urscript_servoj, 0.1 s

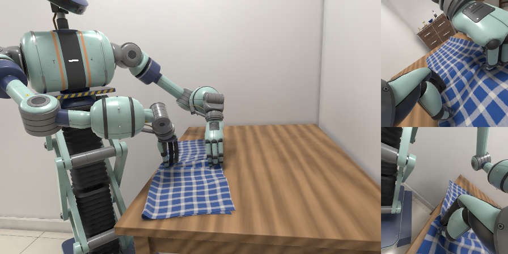R joints 64 -8 -88 66 99 -71 -73, 375 202 765, 1 0 -100, -77 63 0, 0, tips 16 33 124, 21 47 125, 4 47 125, -13 47 122. L joints 3 50 -6 110 62 -67 -20, 464 333 766, -3 2 -100, -78 62 3, 49, tips 15 -17 124, 21 -82 124, 4 -79 124, -12 -76 122. Torso joints 361. Camera 1162 -198 1117, -81 53 -25, 56 83 -8
servoj([1.1244, -0.1452, -1.5318, 1.1549, 1.7227, -1.2432, -1.2776]) # right
rq_move(255) # right
set_thumb([0.016, 0.033, 0.124]) # right
set_index([0.021, 0.047, 0.125]) # right
set_middle([0.004, 0.047, 0.125]) # right
set_ring([-0.013, 0.047, 0.122]) # right
servoj([0.0519, 0.8662, -0.1081, 1.9246, 1.0906, -1.1778, -0.3481]) # left
rq_move(125) # left
set_thumb([0.015, -0.017, 0.124]) # left
set_index([0.021, -0.082, 0.124]) # left
set_middle([0.004, -0.079, 0.124]) # left
set_ring([-0.012, -0.076, 0.122]) # left
set_torso([0.361])

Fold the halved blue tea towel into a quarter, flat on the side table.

servoj([1.1188, -0.1480, -1.5336, 1.1425, 1.7247, -1.2450, -1.2855]) # right
set_thumb([0.020, 0.071, 0.105]) # right
set_index([0.018, 0.025, 0.112]) # right
set_middle([0.005, 0.036, 0.118]) # right
set_ring([-0.013, 0.046, 0.122]) # right
servoj([0.0612, 0.8617, -0.1177, 1.9154, 1.0866, -1.1814, -0.3494]) # left
rq_move(117) # left
set_thumb([0.015, -0.019, 0.124]) # left
set_index([0.021, -0.084, 0.124]) # left
set_middle([0.004, -0.083, 0.125]) # left
